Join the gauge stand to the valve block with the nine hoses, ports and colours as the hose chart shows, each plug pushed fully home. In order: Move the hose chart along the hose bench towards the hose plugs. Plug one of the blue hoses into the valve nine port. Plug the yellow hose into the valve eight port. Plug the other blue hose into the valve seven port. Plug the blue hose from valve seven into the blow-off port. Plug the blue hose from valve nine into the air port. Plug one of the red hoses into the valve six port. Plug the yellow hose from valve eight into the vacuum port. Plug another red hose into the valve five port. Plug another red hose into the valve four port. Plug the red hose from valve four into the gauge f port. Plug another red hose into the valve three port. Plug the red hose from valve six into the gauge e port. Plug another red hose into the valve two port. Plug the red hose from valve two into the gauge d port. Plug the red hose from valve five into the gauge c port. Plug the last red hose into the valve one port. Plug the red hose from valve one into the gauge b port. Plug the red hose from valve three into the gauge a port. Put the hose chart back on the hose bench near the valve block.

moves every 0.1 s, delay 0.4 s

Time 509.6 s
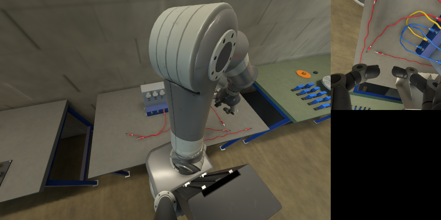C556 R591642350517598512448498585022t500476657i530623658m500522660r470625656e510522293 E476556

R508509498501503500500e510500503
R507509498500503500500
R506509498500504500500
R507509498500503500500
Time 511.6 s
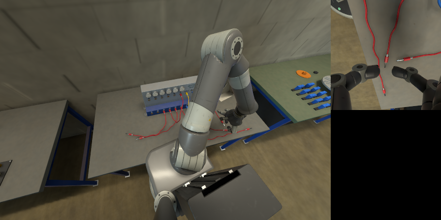C556 R619692343508600504496496600022t500476657i530623658m500522660r470625656e545547341 E476556

R505508503e508508502
R502503501e503502500
Re501499499
R500499500500500500500
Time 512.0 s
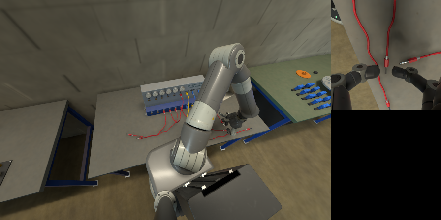C556 R624704345501600504504496600022t500476657i530623658m500522660r470625656e558561349 E476556

R500500500
hold
R500503500t500502500i500501499m500498499r500499501
R500508501t500506498i500499501m500492496r500495504
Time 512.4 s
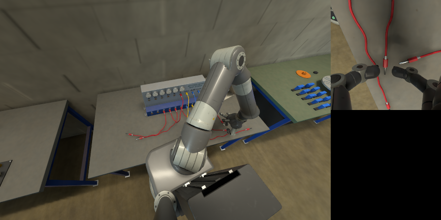C556 R625706345500600506505494600022t500476657i530624658m500522660r470625656e560563349 E476556

R499514502t500503500i500501499m500497499r500499501
R499519502500499499500t500506498i500499501m500492497r500495504
R499522501t500499501i500502498m500502502r500502498
R500522501t500502500i500500499m500496500r500499501
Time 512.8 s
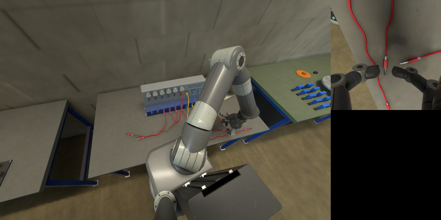C556 R625707345500600505505495600020t500477657i530623658m500521659r470625657e560563349 E476556

R500520501500500500500t500498502i500503498m500504503r500503497
R500516501i500504496r500502498
R499512501i500505496
R500508500t500499500i500502498
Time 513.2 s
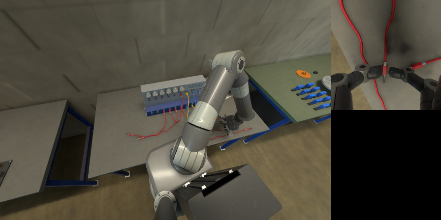C556 R625716346500600505504495600011t500481657i530622659m500516658r470622659e563568351 E476556

R501505500
hold
Ri500503497
R500502500t500504501i500503497m500495500
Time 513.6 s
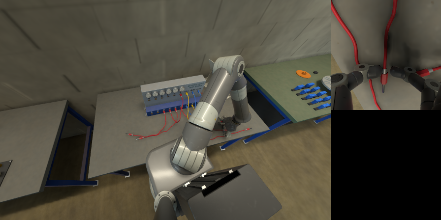C556 R625722347500600505504495600015t500480658i530626656m500518660r470624657e567573352 E476556

hold
Rt500504501m500495500
Rt500504501m500495500
Rm500495500
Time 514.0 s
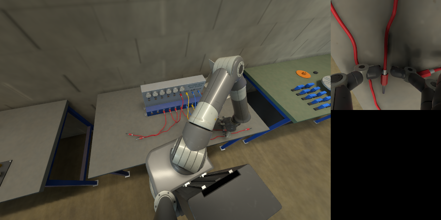C556 R625723347501600505505495600015t500480657i530622660m500519660r470624657e567574353 E476556

Rt500503501m500495500
Rt500502499i500503497m500494497r500499501
Rt500511494i500500499m500481488r500496504
Rt500519488i500497503m500470477r500493505
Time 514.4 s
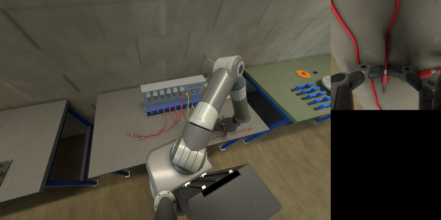C556 R625723346501600504504496600005t500484657i530621660m500513660r470624657e567574353 E476556

Rt500521486i500494505m500468474r500492506
R500500501t500520488i500494505m500470477r500492506
R500497501t500517490i500494505m500473481r500492505
R500493501t500515491m500476483r500492505
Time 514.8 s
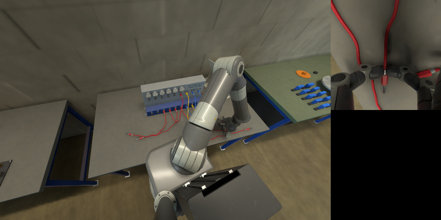C556 R625723346501600505504495600001t500485657i530619662m500509660r470623659e567574353 E476556

R500489500t500514492i500498501m500478485r500493505
R500487499t500512494i500501499m500481488
R500486500t500509495i500504497m500484490
R500487501t500508497i500507495m500487493
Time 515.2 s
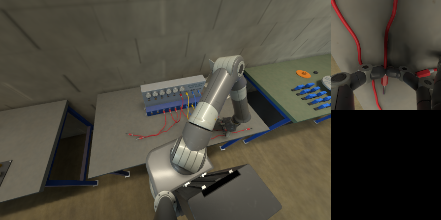C556 R625722347501600505504495600000t500487657i530612667m500508659r470612666e567574352 E476556

R499491500t500505497i500508494m500491495r500502499
R500494500t500503499i500508494m500495497r500505497
Ri500508494m500494497r500507496
Rt500504498i500508494r500507496
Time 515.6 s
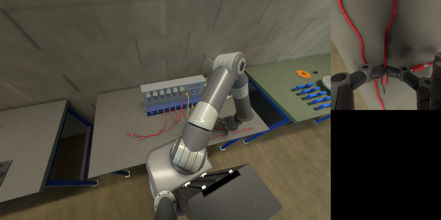C556 R625716347501600505504495600000t500486657i530608670m500508660r470607670e565570351 E476556

Ri500506495r500505496
Rr500504497
Ri500502498r500504496
R498496501500498500500e494499502
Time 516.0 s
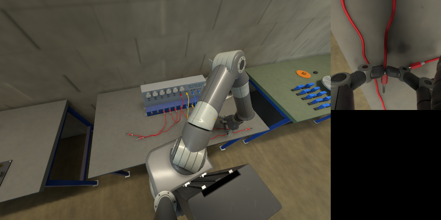C556 R625714347501600505504495600000t500486658i530615665m500509661r470613666e564568351 E476556

R494488502499495500500e489493500
R488479505499492500500e484483496
R484470506499488500500e478475493
R479462508498484500500e470470490
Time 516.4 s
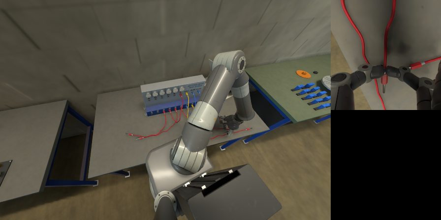C556 R625714347500600505504495600000t500486658i530617664m500509661r470616664e564568351 E476556

R472456510498481500500e463465485
R467454511498479499500e460464480
R464456512498478500500e459466477
R460462514497477500500
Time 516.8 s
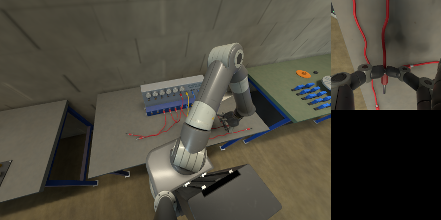C556 R619703349500600504489496599000t500486658i530616664m500509661r470615665e556561349 E476556

R456468516497477500500
R452475518498477499500
R449481519498476499500
R447487520498476499500t500505498m500493496
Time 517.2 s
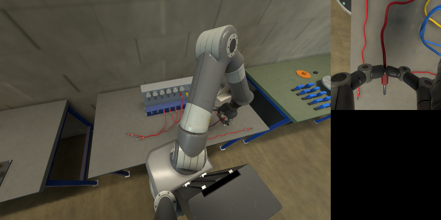C556 R605683354501600502457498590000t500486658i530616664m500509661r470615665e540544340 E476556

R447491521498476499500
R448495522499476498500t500506497i500503497m500491495r500505496e475494486
R448497523500476498500
R448501524500476498500t500507496m500490494r500504497
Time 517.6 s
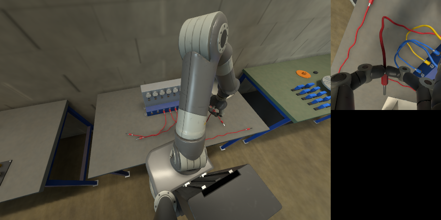C556 R583673362503600500428502569000t500486658i530616664m500509661r470615665e524534328 E476556

R450505525501477497500i500504497m500489493
R451509526502477497500
R452513526502476498500t500508495i500504497m500487492r500500499
R457517525502478498500
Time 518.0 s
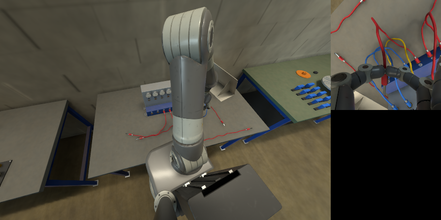C556 R560671372506600501408506538000t500486658i530614666m500509661r470616664e513530320 E476556

R463519523503481499500t500509495m500486492r500499500e485511514
R471518520502484499500i500499500m500485491r500495504e489511514
R479516516502487500500e494510513
R486513512501491500500t500510494i500499500m500484490r500494504e498507511
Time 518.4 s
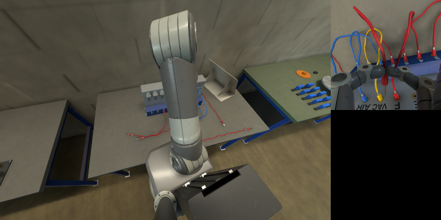C556 R539676383510599505401510502000t500486658i530618663m500509661r470617663e505532321 E476556

R491509508501495500500t500511493i500495504m500483489e500505508
R495505504501497501500i500493505m500482489r500497501e501502504
R498502501e501501501
Rt500512492i500497502m500481487r500498501e502500500
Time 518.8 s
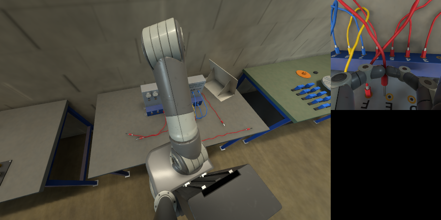C556 R527684391510599510403512480000t500486659i530616664m500509661r470613666e499537327 E476556

Rt500513492i500498501m500480487
hold
R500501500499500500500t500514491i500496502m500479485r500497502
R500504501497500501500i500495503m500478485r500496503
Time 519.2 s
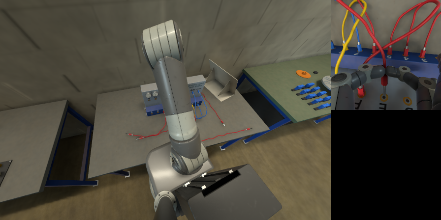C556 R525686393510599511404512476000t500486659i530610668m500509661r470609668e499539329 E476556

R500504504t500515490i500494504m500477484r500495503
R500502507t500514491i500492504m500478485r500493504
R498500508i500493503m500479486r500492504
R498500508t500513492i500495502m500480487r500493504
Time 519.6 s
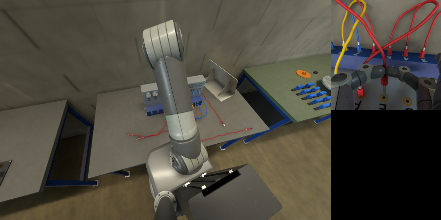C556 R525686393509599510404511476000t500486659i530607670m500509661r470607669e499539329 E476556

R498500507t500512493i500496502m500481488r500495503
R499498504501499501500m500482488r500496502
R498494502505497502500
R497490500511493503500t500511493m500482489
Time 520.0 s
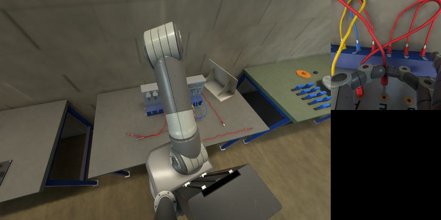C556 R524687396509599508403510476000t500486659i530598674m500509661r470600674e499541332 E476556

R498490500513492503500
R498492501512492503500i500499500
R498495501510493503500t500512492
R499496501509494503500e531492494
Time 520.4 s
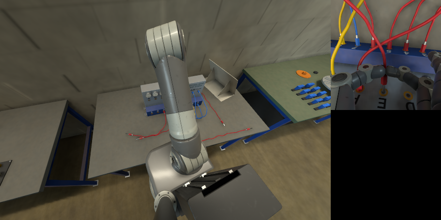C556 R523685398506599513404510473000t500486659i530595676m500509661r470595676e501540331 E476556

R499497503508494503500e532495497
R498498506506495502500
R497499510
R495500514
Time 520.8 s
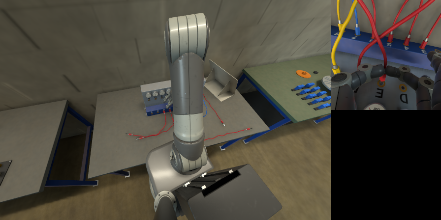C556 R523683398500595530407511464000t500485660i530594676m500509661r470595676e513534326 E476556

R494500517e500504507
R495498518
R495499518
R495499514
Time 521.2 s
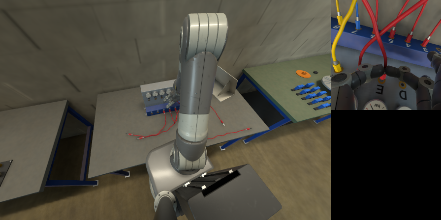C556 R522683400497593536409512461000t500485661i530594676m500509661r470595676e522533326 E476556

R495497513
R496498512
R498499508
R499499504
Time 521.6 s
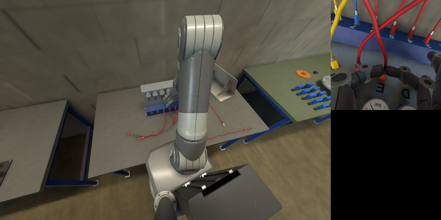C556 R522683404497594535409511461001t500485660i530594676m500509661r470595676e521534329 E476556

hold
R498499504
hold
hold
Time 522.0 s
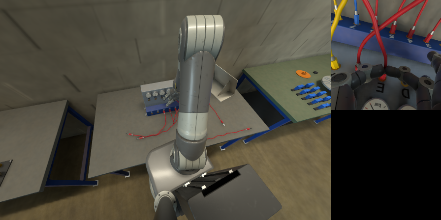C556 R522683404497593536409512461001t500485660i530594676m500509661r470595676e522534329 E476556

Ri500501500m500483490r500501500
Rt500508493i500510495m500490493r500510495
Rt500500496i500522488m500502497r500520489
Rt500496498i500522487m500508499r500521487
Rt500496498i500516489m500509500r500518488
Rt500496499i500512490m500508501r500513489
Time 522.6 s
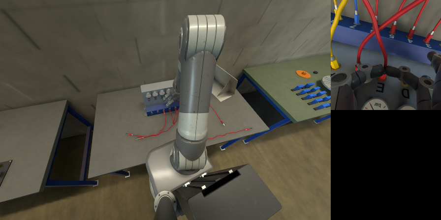C556 R522683403497593536409512461001t500485660i530595676m500509661r470595676e522534328 E476556

Rm500503500
Rt500497500
R500499503r500505496
R500497502t500497501r500505496
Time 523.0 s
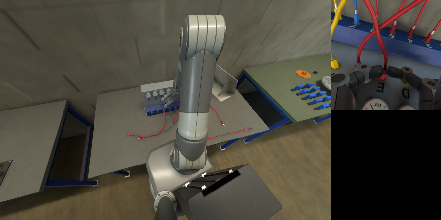C556 R522683404496593536409512461008t500483658i530617664m500514660r470616664e522534328 E476556

R500494500
R500491496t500500501r500503497
R503487493
R511486488500500501500t500502500
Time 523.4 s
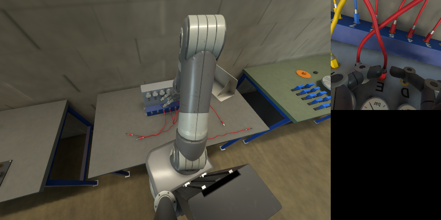C556 R522683404496593536409512461013t500481657i530624657m500517660r470620661e522534328 E476556

R519483484500501502500t500496500m500505500
R526475484501503502500t500496500
R529466484501505502500
R531459484501509502500
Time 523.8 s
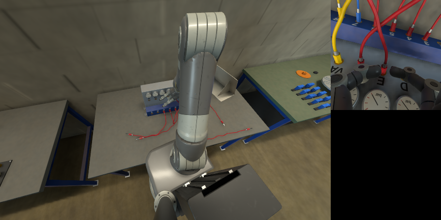C556 R522679403496593536409512460015t500479658i530624657m500517660r470624657e521531324 E476556

R533455485502513502500
R533455485502517502500
R532460484501520502500
R528469484500522502500
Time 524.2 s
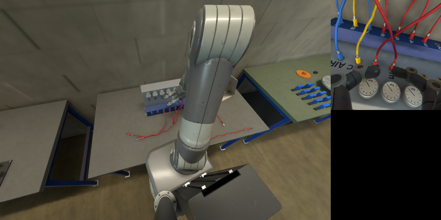C556 R532668396495592538407510464022t500477658i530624657m500522660r470625657e526525310 E476556

R525476485499523501500
R523482485497526501500
R523488484496530501500e494500489
R522494484497531501500e494500497
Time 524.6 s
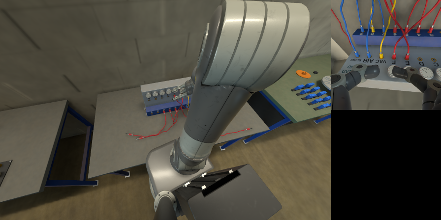C556 R547648389502591542401507488023t500476658i530624657m500522660r470625657e526520288 E476556

R524499483496535502500
R523503485497533503500
R523506486497531503500
R525507487498531502500
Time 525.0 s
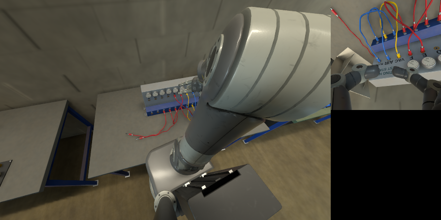C556 R557640382514592537403505524023t500476658i530624657m500522660r470625657e526519279 E476556

R527508488499531502500
R529510490499531502500
R530511492500530502500
R531514493500530501500
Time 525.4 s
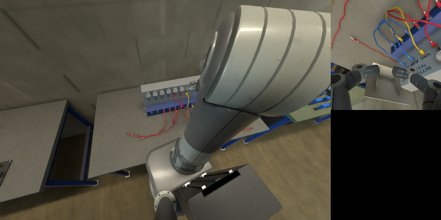C556 R567641374524594523427502568023t500476658i530624657m500522660r470625657e525520281 E476556

R532516494500530501500
R531520497501530502500
R531525498502529502500
R530530499502528502500
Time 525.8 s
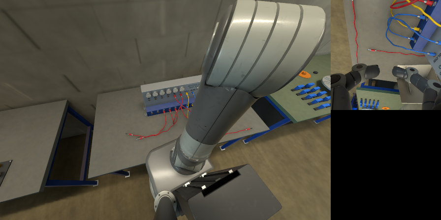C556 R580645369529595509467501594023t500476658i530624657m500522660r470625657e529520290 E476556

R527535502502528502500
R526539504503527502500
R524542505504526503500
R524543504504526503500
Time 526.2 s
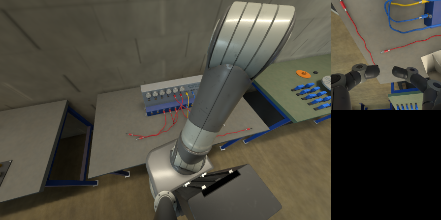C556 R594654367527596497513500599023t500476658i530624657m500522660r470625657e535524305 E476556

R524543504505525503500e532528527
R523543504507525504500
R524542503508525504500
R523538502508523503500
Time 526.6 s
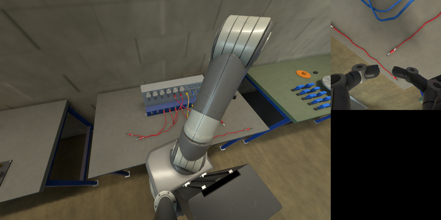C556 R606672368519598490553498585023t500476658i530624657m500522660r470625657e545534323 E476556

R521532502508520502500
R518525501507517502500
R514519501506513501500
R510514501505509500500
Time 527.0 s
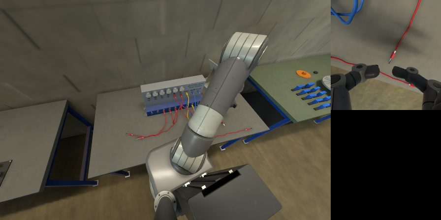C556 R616691370510599491582497557023t500476658i530624657m500522660r470625657e560547335 E476556

R507509500504506500500
R504504500502504500500
R501501500
hold
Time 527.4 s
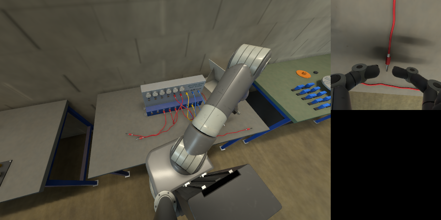C556 R624703371505600498595496532023t500476658i530624657m500522660r470625657e570556337 E476556

hold
R500505500501498500500t500503500m500499500
R500512501501497500500t500503499i500500501m500498499r500499501
R501518501500497500500t500507497i500496504m500491496r500495504
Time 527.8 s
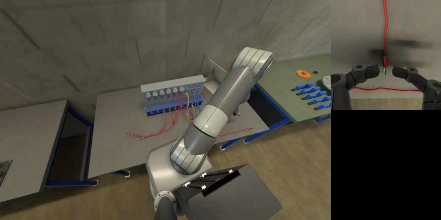C556 R626706371505600501597495525023t500476658i530624657m500522660r470625657e573558336 E476556

R501521502500497500500t500501500i500500501m500498500r500500501
R501521502t500505498i500496504m500492497r500496503
R501521500t500499502i500502498m500502503r500503498
R500518500t500502500i500499500m500495499r500499501
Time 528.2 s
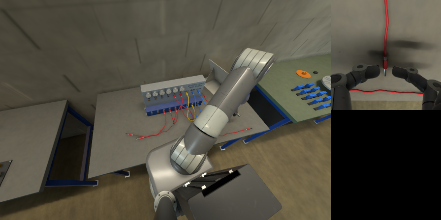C556 R626708371505600502596495528021t500477658i530625657m500522660r470625657e575559336 E476556

R501514501t500498501i500503497m500503502r500503498
R500510500i500505496
R500507499i500505496r500504496
R500504500i500504496m500502501
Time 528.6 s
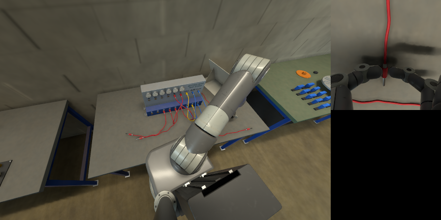C556 R627718371504600502595495530011t500481656i530622660m500515658r470622659e579566339 E476556

Rt500499501i500501499
R500501500500499499500t500504501m500496500r500503498
Rm500495500
Rt500504501
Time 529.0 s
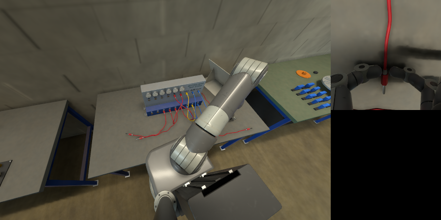C556 R627723371505600502595495530014t500480657i530624658m500518659r470623659e580570340 E476556

Rt500503501m500495500
Rt500503501m500495500
Rt500503501m500495500
Rt500499501m500499500
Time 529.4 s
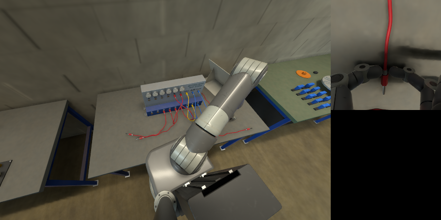C556 R627723372505600502595494531010t500482657i530623659m500516660r470623658e580570341 E476556

Rt500507496i500499500m500486492r500496503
Rt500515490i500496503m500475482r500493506
Rt500521486i500493506m500468474r500493506
Ri500494505m500469475r500492506
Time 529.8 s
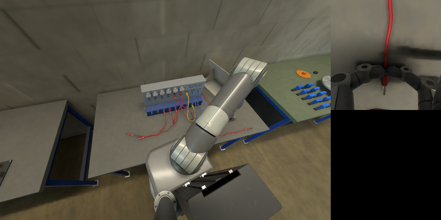C556 R627723372505600502595494531003t500485657i530623659m500511660r470624657e580570341 E476556

R500498500i500495504r500492506
R500494500i500495503m500469476r500492506
R500490499t500518488i500495503m500471478r500492505
R500487499t500515491i500496503m500475483r500492505
